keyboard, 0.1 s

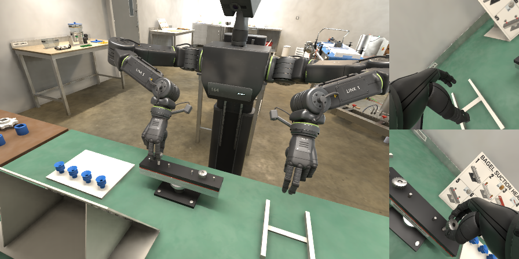R -95 406 536, 0 100 0, -28 0 -96, 19, tips 13 24 104, 20 55 105, 4 56 105, -8 35 47, -18 35 43. L 256 368 403, 0 100 0, 32 0 95, 66, tips 12 0 105, 20 -78 106, 5 -79 105, -8 -34 55, -18 -33 50. Base. Camera 537, 2 50 87, 100 -5 0

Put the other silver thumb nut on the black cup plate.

R> f2 x15 L> x1
